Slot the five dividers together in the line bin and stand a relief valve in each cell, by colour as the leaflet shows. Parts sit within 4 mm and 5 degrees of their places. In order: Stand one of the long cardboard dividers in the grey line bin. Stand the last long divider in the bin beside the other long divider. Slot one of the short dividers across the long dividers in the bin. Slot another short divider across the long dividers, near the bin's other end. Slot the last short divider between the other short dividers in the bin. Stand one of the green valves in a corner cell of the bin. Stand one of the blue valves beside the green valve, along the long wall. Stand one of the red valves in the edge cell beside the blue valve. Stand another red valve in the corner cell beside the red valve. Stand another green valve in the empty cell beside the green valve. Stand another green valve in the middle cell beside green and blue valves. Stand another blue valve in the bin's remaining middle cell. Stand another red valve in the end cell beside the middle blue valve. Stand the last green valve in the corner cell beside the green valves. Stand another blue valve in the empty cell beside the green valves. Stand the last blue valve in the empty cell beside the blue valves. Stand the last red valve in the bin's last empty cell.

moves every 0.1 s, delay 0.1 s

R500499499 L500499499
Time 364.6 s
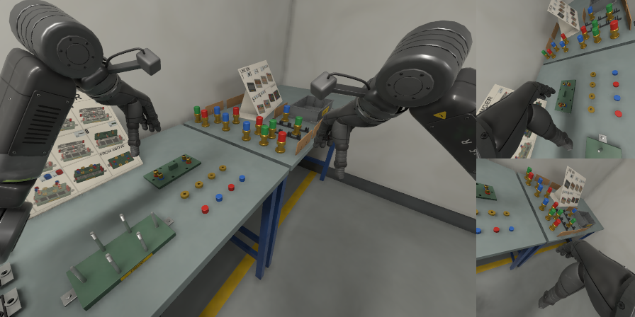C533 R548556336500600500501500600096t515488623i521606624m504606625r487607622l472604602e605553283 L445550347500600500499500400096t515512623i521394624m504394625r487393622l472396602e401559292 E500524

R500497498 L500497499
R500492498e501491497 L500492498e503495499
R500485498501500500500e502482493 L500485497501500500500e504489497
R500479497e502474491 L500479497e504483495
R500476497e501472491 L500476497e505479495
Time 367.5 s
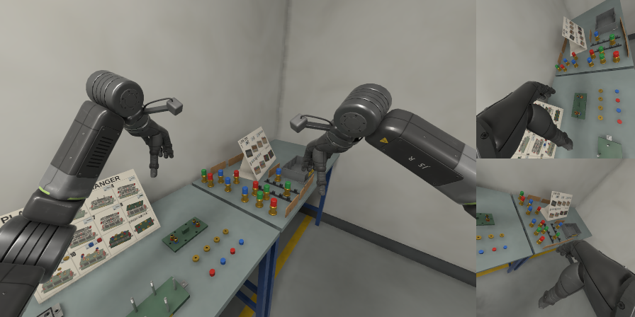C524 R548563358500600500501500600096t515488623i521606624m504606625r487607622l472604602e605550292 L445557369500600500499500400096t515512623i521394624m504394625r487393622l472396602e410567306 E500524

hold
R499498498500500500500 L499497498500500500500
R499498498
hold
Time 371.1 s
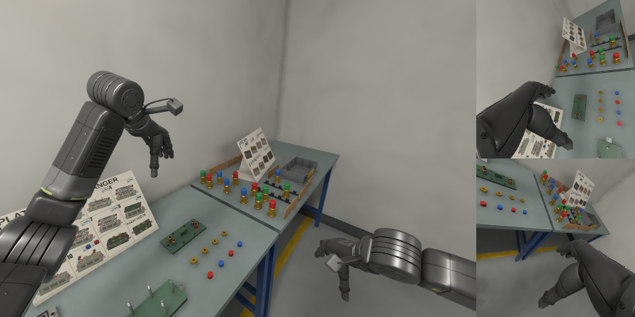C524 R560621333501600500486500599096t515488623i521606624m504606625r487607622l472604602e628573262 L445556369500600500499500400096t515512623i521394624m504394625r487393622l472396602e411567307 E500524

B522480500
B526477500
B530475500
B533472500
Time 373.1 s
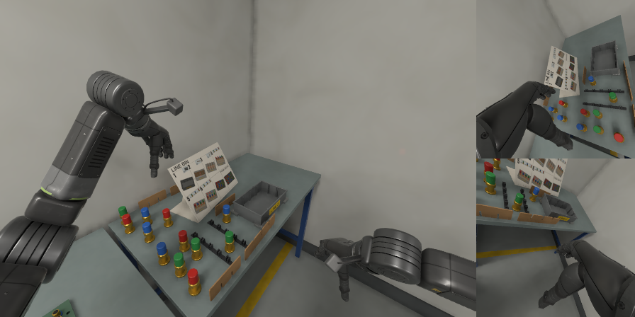C524 R560621332500600500486500599096t515488623i521606624m504606625r487607622l472604602e627572261 L445556369500600500499500400096t515512623i521394624m504394625r487393622l472396602e410567307 E500524

B556453500
B554454501
B553455501
B551456500
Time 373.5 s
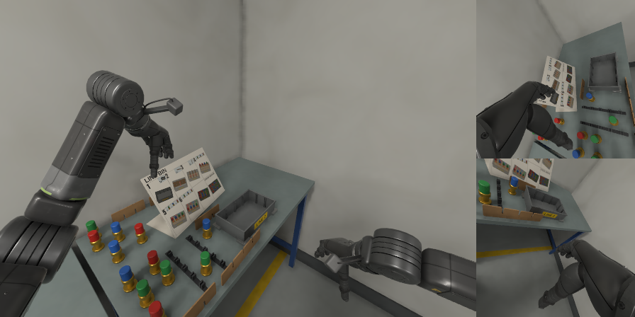C524 R560621332500600500486500599096t515488623i521606624m504606625r487607622l472604602e627572261 L445556369500600500499500400096t515512623i521394624m504394625r487393622l472396602e410567306 E500524

B549458500
B547460500
B545462500
B541465500
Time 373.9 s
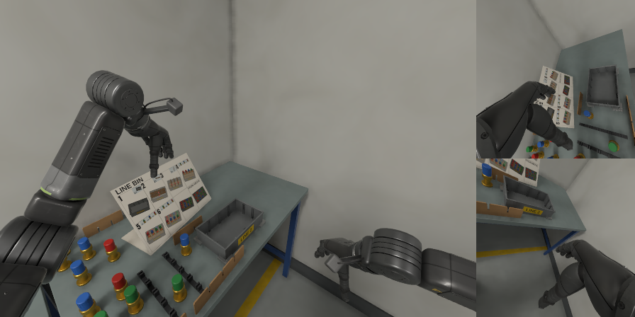C524 R560621332500600500486500599096t515488623i521606624m504606625r487607622l472604602e627572260 L445556369500600500499500400096t515512623i521394624m504394625r487393622l472396602e410567306 E500524

B539467500
B536469500
B532472500
B528476501
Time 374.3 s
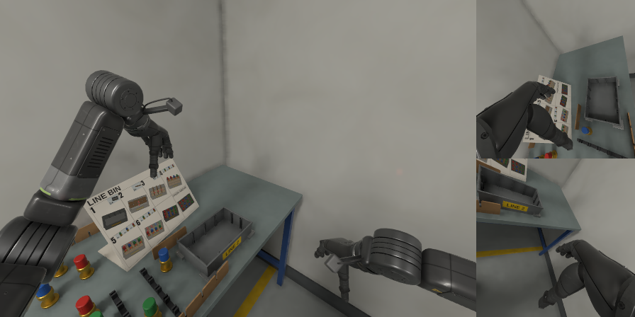C524 R560621332500600500486500599096t515488623i521606624m504606625r487607622l472604602e627572260 L445556369500600500499500400096t515512623i521394624m504394625r487393622l472396602e410567306 E500524

B525479500
B522482500
B518485500
B513489500
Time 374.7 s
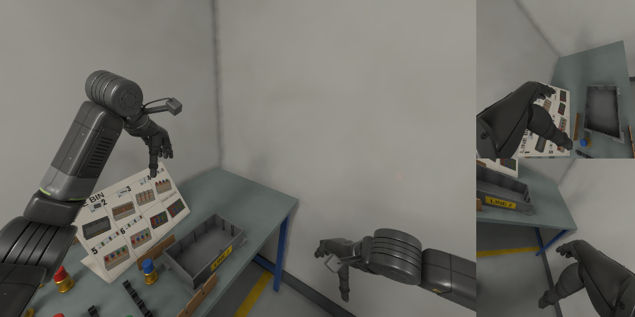C524 R560621332500600500486500599096t515488623i521606624m504606625r487607622l472604602e627572260 L445556369500600500499500400096t515512623i521394624m504394625r487393622l472396602e410567306 E500524

B509492500
B505496500
B503499500
B507502497
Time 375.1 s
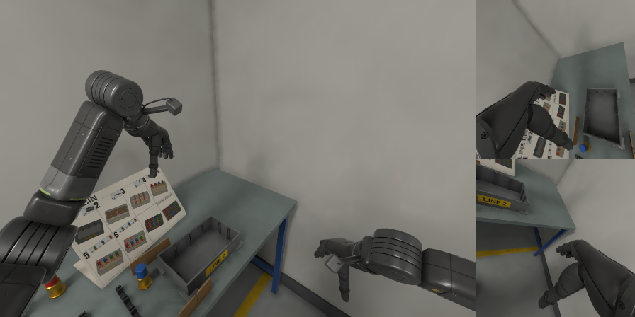C524 R560621332500600500486500599096t515488623i521606624m504606625r487607622l472604602e627572261 L445556369500600500499500400096t515512623i521394624m504394625r487393622l472396602e410567306 E500524

B515504492
B525506486
B534508482
B542510478
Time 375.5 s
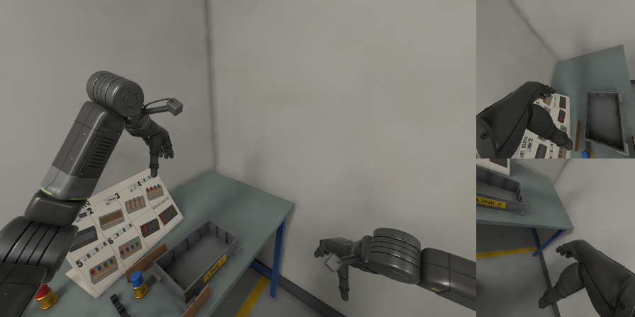C524 R560621333500600500486500599096t515488623i521606624m504606625r487607622l472604602e627573263 L445556370500600501499501400096t515512623i521394624m504394625r487393622l472396602e410567308 E500524

B548512475
B553513472
B556513470
B559514469
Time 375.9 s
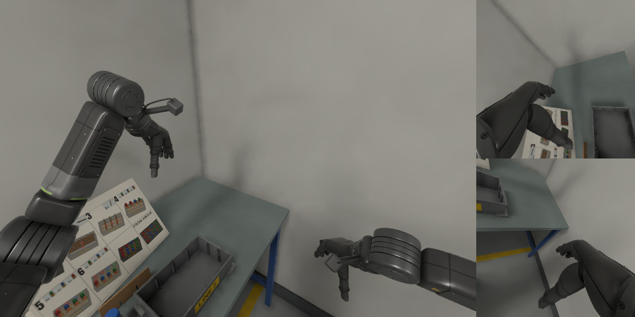C524 R560621333500600500486500599096t515488623i521606624m504606625r487607622l472604602e628573261 L445556369500600500499500400096t515512623i521394624m504394625r487393622l472396602e411567307 E500524

B558514469
B557513470
B553512472
B549512474
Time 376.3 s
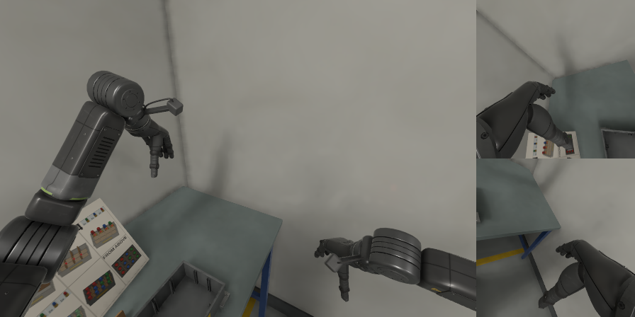C524 R560621332500600500486501599096t515488623i521606624m504606625r487607622l472604602e628572260 L445557369500600500499500400096t515512623i521394624m504394625r487393622l472396602e411567306 E500524

B543511477
B537509481
B528507485
B519505490
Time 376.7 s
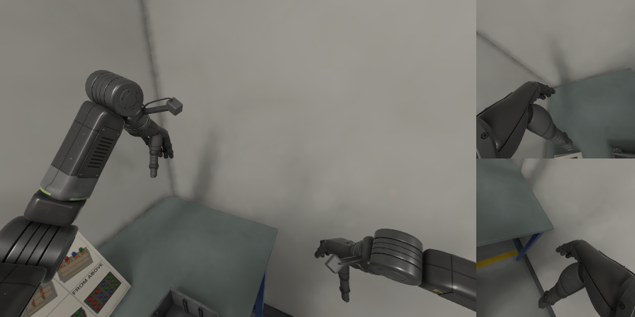C524 R560621332500600500486501599096t515488623i521606624m504606625r487607622l472604602e628572259 L445557368500600500499500400096t515512623i521394624m504394625r487393622l472396602e411567305 E500524

B510503495
hold
hold
hold
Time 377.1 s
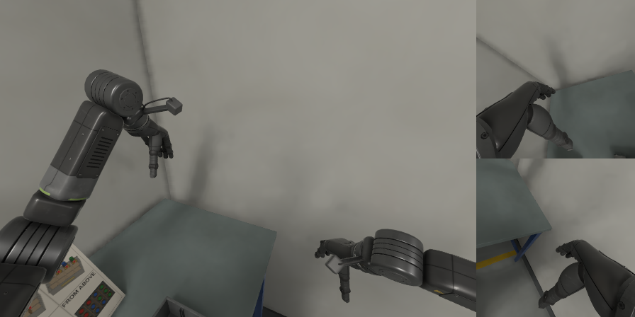C524 R560621332500600500486500599096t515488623i521606624m504606625r487607622l472604602e628572260 L445556368500600500499500400096t515512623i521394624m504394625r487393622l472396602e410567306 E500524

hold
hold
hold
hold
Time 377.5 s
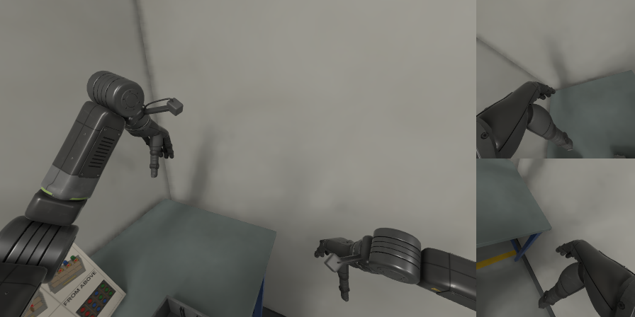C524 R560621333500600500486500599096t515488623i521606624m504606625r487607622l472604602e627572261 L445557369500600500499500400096t515512623i521394624m504394625r487393622l472396602e411567306 E500524

L499498497
hold
hold
hold
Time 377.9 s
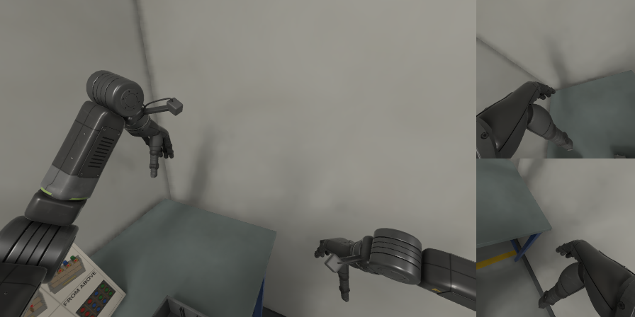C524 R560621332500600500486500599096t515488623i521606624m504606625r487607622l472604602e628572261 L445556369500600500499500400096t515512623i521394624m504394625r487393622l472396602e411567307 E500524

E509510
E531535
E559568
E582594
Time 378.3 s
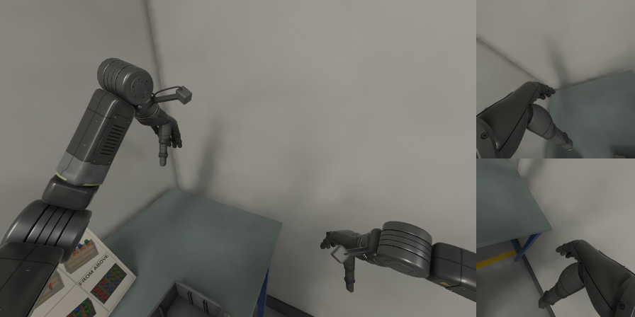C531 R571618326500600500496500600096t515488623i521606624m504606625r487607622l472604602e630570248 L460553375500600500489500401096t515512623i521394624m504394625r487393622l472396602e419564316 E506531

E590603
E579590
E553560
hold
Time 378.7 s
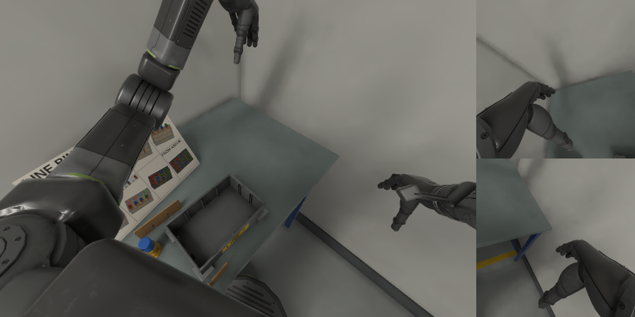C553 R600610301500600500530500596096t515488623i521606624m504606625r487607622l472604602e630561207 L512545383500600500456500410096t515512623i521394624m504394625r487393622l472396602e454556342 E526554

hold
hold
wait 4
Lr500501500
Li501500500m501500500r500518501l500505503
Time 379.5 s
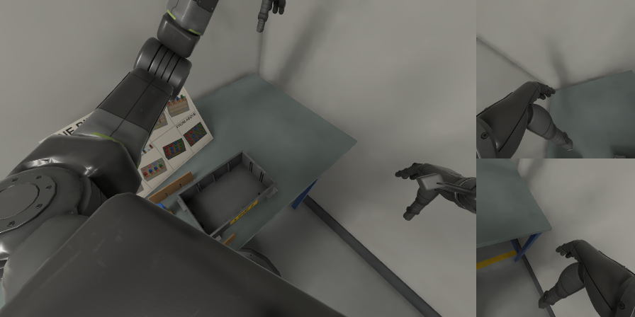C555 R603609298500600500533500594096t515488623i521606624m504606625r487607622l472604602e629561203 L517544383500600500453500412096t515512623i521394624m504394625r487393622l472396602e458555344 E528556

Li502500500r501547490l503533506
Li502500500m502500500r502562461l507560489
Lr502543450l507556460
Lr501516459l502528455
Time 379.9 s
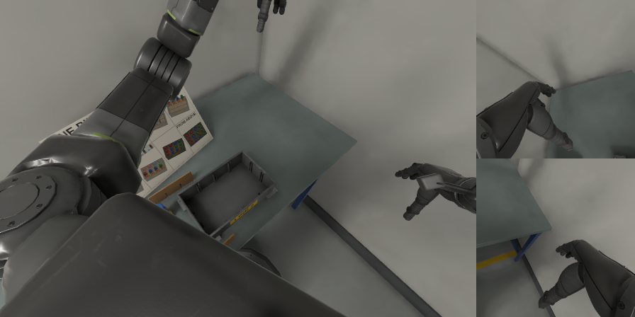C555 R602609298500600500533500594096t515488623i521606624m504606625r487607622l472604602e629561203 L517544383500600500453500412096t515512623i523394624m506394625r489458586l478457590e458555344 E528556

Ll501505473
Lr501500494
L498499500t500498501i500505501m500502500r501500498l501499495
L491502503499500501500t500493501i500511501m500508500e491497501
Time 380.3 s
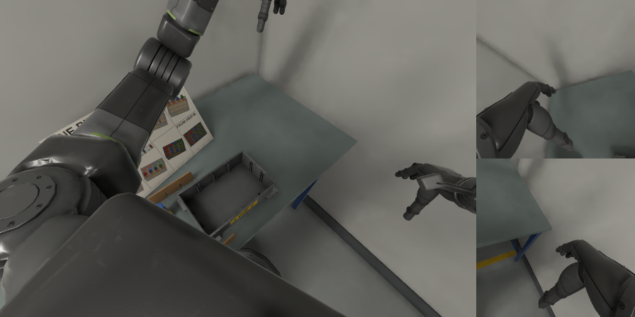C555 R602609298500600500533500594096t515488623i521606624m504606625r487607622l472604602e629561203 L517544383500600500453500412096t515512623i523396625m506394625r490460567l479462562e458555344 E528556

L481506507497500503500t500489501i501514501m500512500r500500499e480496501
L466512513495500505500t500488501i501512500m500512500e467490502
L455516517493501507500t500488500i500511500m500512500e457488500
L447519519492501508500t500488500i500511500m500512500e453485498
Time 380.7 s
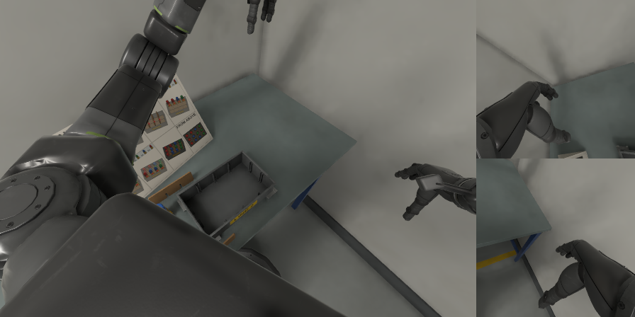C555 R602610297500600500533500594096t515488623i521606624m504606625r487607622l472604602e629561203 L506549388493600494453492412072t515498625i524413626m506409625r490460566l479461559e446552344 E528556

L444518519492502508500t500488500i500511500m500512500e453483495
L443517517493502508500t500488500i500512500m500512500e461489494
L442517515493503508500t500489500i500512500m500512500e469496494
L442517511493504508500t500491500i500506500m500512500
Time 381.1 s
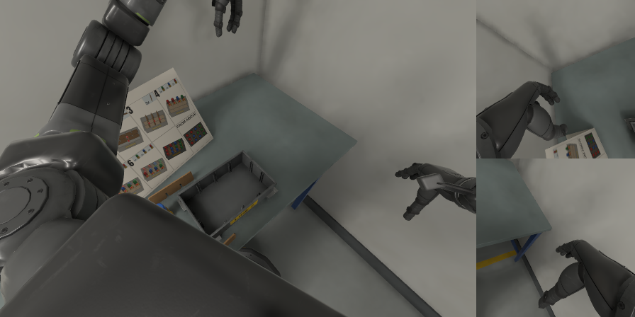C555 R603609298500600500533500594096t515488623i521606624m504606625r487607622l472604602e629560203 L484556394482597484452477415041t515483625i524428626m506425625r490460566l479461559e431548342 E528556

L442515508493504507500t500491500i500506500m500505500
L441514505493505507500t500497500m500505500
L440512504493506507500t500496500
L439511501494507507500t500498499i500502499
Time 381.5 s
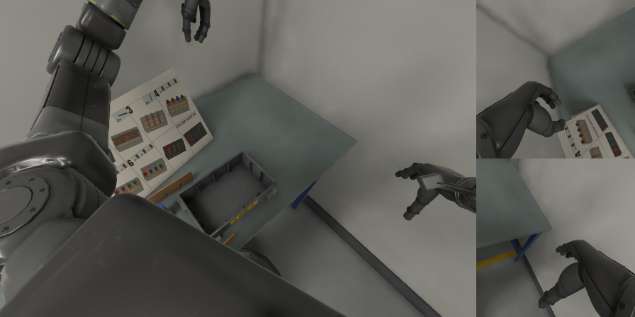C555 R603609298500600500533500594096t515488623i521606624m504606625r487607622l472604602e629560203 L461562397471593477449465422028t515476625i524434626m506433625r490460566l479461559e421549339 E528556

L439509498495507507500t500492498i499504499m500503499r500500498l500500499
L441507494495508506500t500499500i500499500m500501500r499500500l500500501
L442505491496508506500t500497500i500501500m500502499r500500499l500500499
L442504488496509505500t500502501i500498500m500499500r500500501l500500501
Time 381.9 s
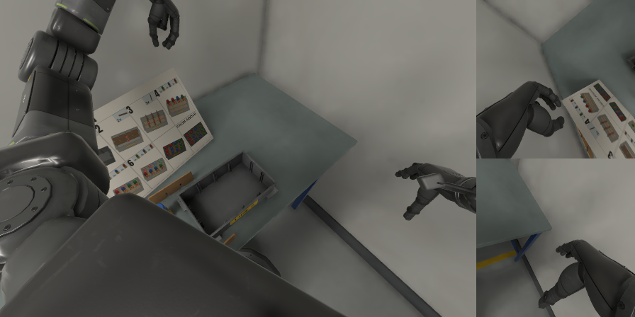C555 R603609298500600500533500594096t515488623i521606624m504606625r487607622l472604602e630560203 L437565396461588474445455430022t515472624i524435625m506435625r490460566l479461559e410549334 E528556

L441503485496511505500
L440503484496514505500
L441504484497516505500
L443506484497520505500
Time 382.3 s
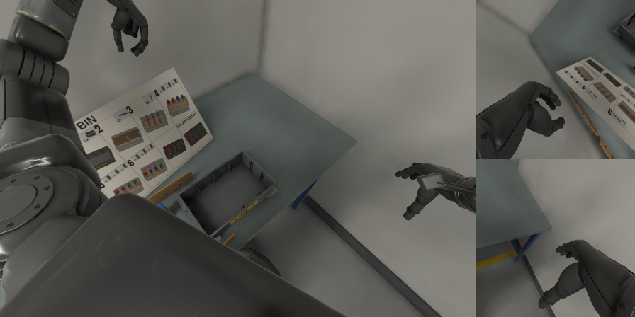C555 R603609298500600500533500594096t515488623i521606624m504606625r487607622l472604602e630560203 L413567391451584477437448443024t515473624i523434625m506434625r490460566l479461560e399549326 E528556

L447507484498524505500
L457508485499528504500
L470508487499530503500
L482510490500531501500
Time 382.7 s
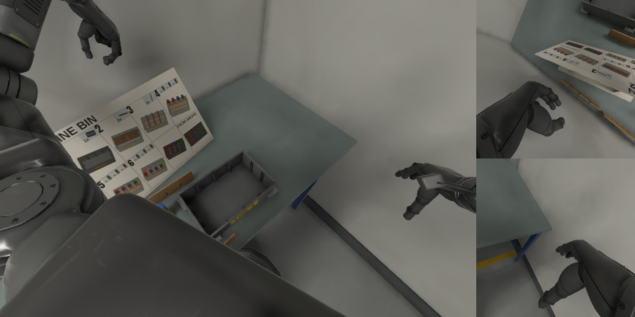C555 R603609298500600500533500594096t515488623i521606624m504606625r487607622l472604602e630560203 L395571386441581496424443470024t515473624i523434625m506434625r490460566l479461560e390549317 E528556

L489512492500530500500
L493518493500530500500
L495524494500530500500
L495531495500531500500
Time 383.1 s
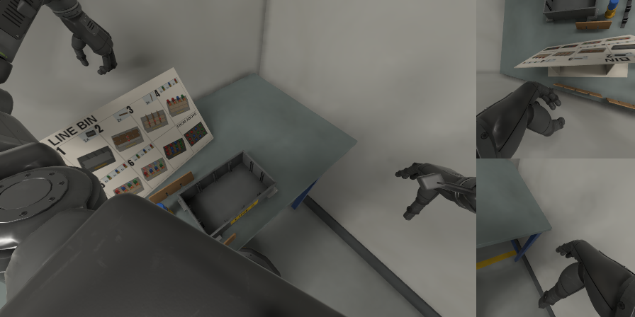C555 R603609298500600500533500594096t515488623i521606624m504606625r487607622l472604602e630560203 L391578385444581520418443503024t515473624i523434625m506434625r490460566l479461560e383548309 E528556

L495537496500531499500
L496545496500531499500
L497551496499530499500
L498557497499529499500
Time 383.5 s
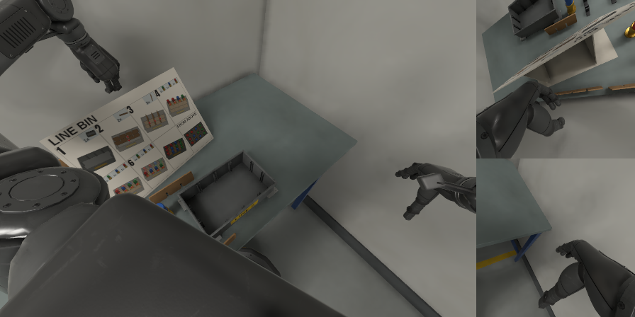C555 R603609298500600500533500594096t515488623i521606624m504606625r487607622l472604602e630561203 L390596384457581540426443537024t515473624i523434625m506434625r490460566l479461560e379546303 E528556

L499558498500527499500
L498554499500523500500
L499546499500518500500
L500537499500513500500
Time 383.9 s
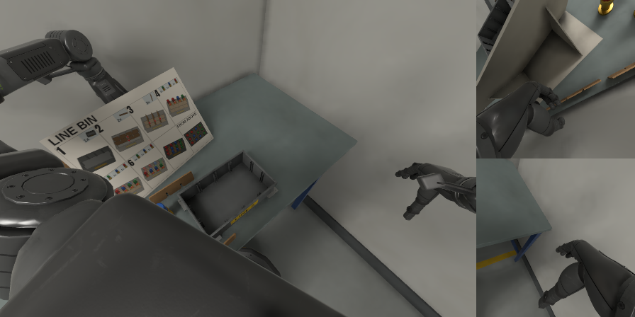C555 R603609298500600500533500594096t515488623i521606624m504606625r487607622l472604602e630560203 L389617384472582551441444558024t515473624i523434625m506434625r490460566l479461560e380547303 E528556

L501531499500509499500
L501527499500506499500
L501526499500504500500
L501523500
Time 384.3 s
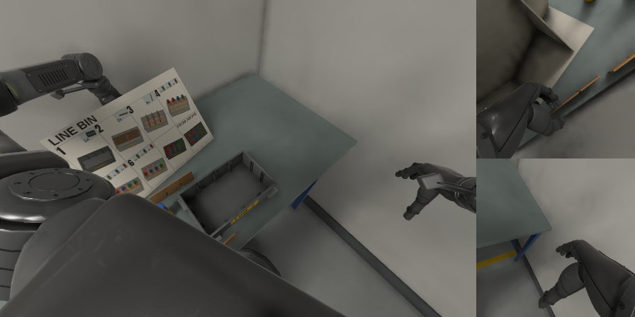C555 R603609298500600500533500594096t515488623i521606624m504606625r487607622l472604602e630561203 L389629384478582553447444564024t515473624i523434625m506434625r490460566l479461560e381550306 E528556

L501519500
L500511500
L501504499
hold
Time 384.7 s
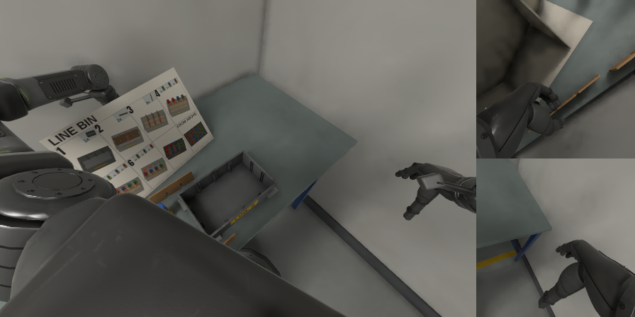C555 R603609298500600500533500594096t515488623i521606624m504606625r487607622l472604602e630560203 L389635384478582553447444564024t515473624i523434625m506434625r490460566l479461560e382552307 E528556

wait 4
L501498500
L502497500
hold
hold
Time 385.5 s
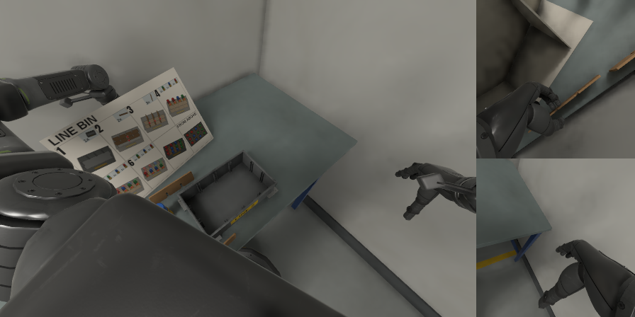C555 R603609298500600500533500594096t515488623i521606624m504606625r487607622l472604602e630561203 L390635384478582553447444564024t515473624i523434625m506434625r490460566l479461560e382552307 E528556

L501498499
hold
L500499499
L499503495
L498507491
L498512491500501500500
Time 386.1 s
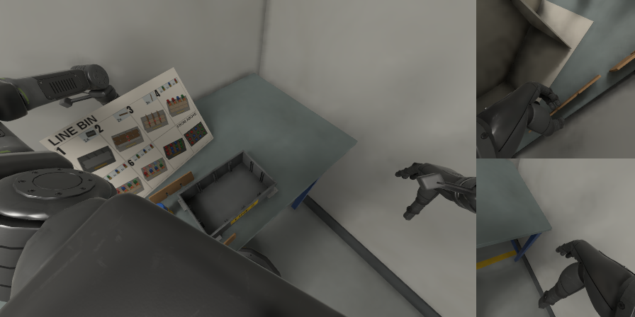C555 R603609298500600500533500594096t515488623i521606624m504606625r487607622l472604602e630560203 L389636383478582553447444564024t515473624i523434625m506434625r490460566l479461560e381551306 E528556

L498515494
L499515497
L501511499
L502506500
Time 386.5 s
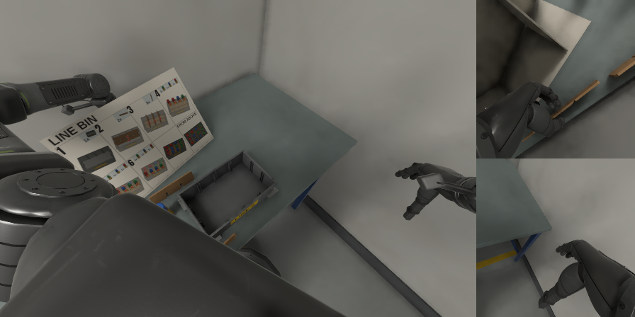C555 R603609298500600500533500594096t515488623i521606624m504606625r487607622l472604602e630560203 L388641381479582554448444564024t515473624i523434625m506434625r490460566l479461560e382552307 E528556

hold
hold
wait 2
Lt500495500i500503500m500504500
hold
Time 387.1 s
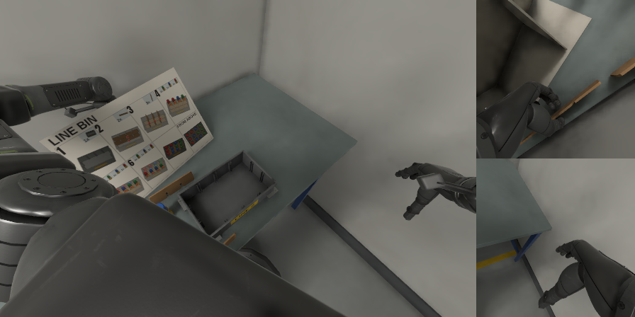C555 R603609298500600500533500594096t515488623i521606624m504606625r487607622l472604602e630561203 L389643381479582554448444564024t515473624i523434625m506434625r490460566l479461560e382553307 E528556

Lt500495500i500504500m500504500
Lt500495500i500504500m500504500
Li500504500m500504500
Lt500496500i500504500m500504500
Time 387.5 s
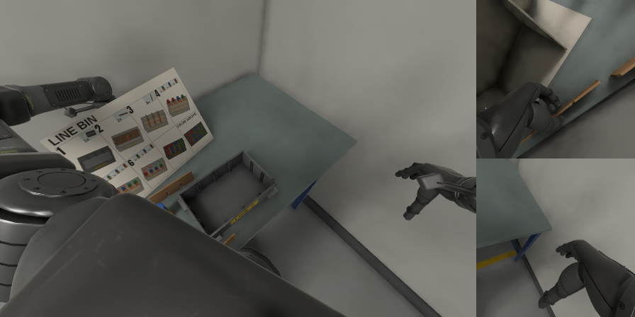C555 R603609298500600500533500594096t515488623i521606624m504606625r487607622l472604602e630561203 L389643381479582554448444564012t515466624i523439625m506440625r490460566l479461560e382553307 E528556

Lt500496500i500504500m500504500
Lt500495500i500504500m500504500
L501496499t500495500i500504500m500505500
L500490499i500504500m500505500
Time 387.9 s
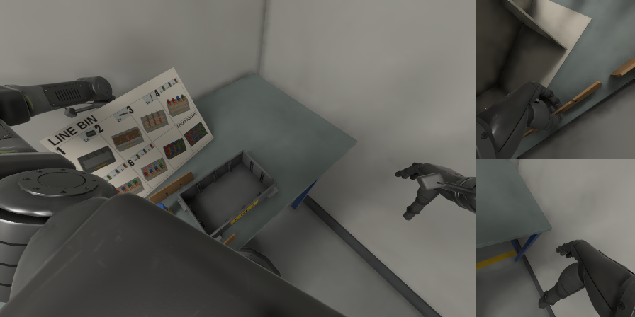C555 R603609298500600500533500594096t515488623i521606624m504606625r487607622l472604602e630560203 L389643381479582554448444564003t516462625i523444625m506444625r490460566l479461560e382553307 E528556

L500481500t500497499i500501500m500501500
L501471500t500492497i499502499m500502498r500500498l500500498
L501467499r500500497l501500497
L500469499t500492498i499504499m500504498r500500497
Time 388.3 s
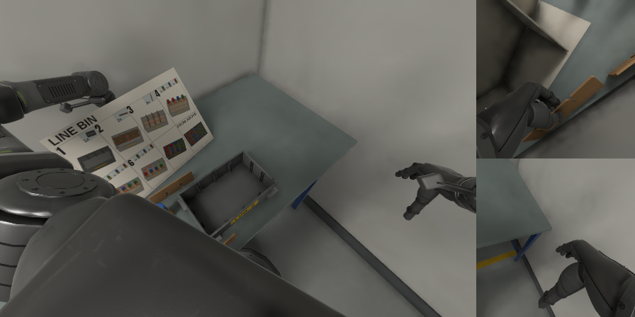C555 R603609298500600500533500594096t515488623i521606624m504606625r487607622l472604602e630560203 L389635381479582554448444564001t515460625i523444626m506445626r490460565l478461559e380549304 E528556

L501478499r500500497l501500497
hold
L501496500r500500497l500500498
hold
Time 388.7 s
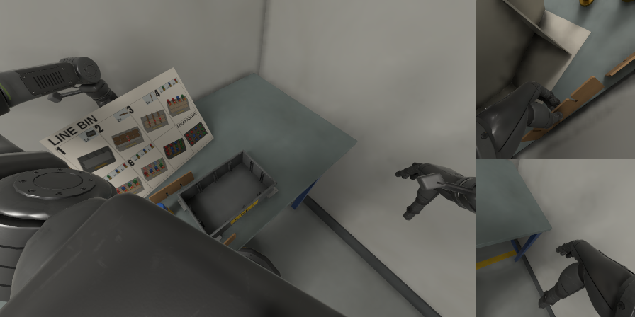C555 R603609298500600500533500594096t515488623i521606624m504606625r487607622l472604602e630561203 L389628381479582554448444564000t515460625i523444626m507445626r490460562l479461555e379547303 E528556

hold
Lr500499499l500499499
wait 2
L499490498
L497478496
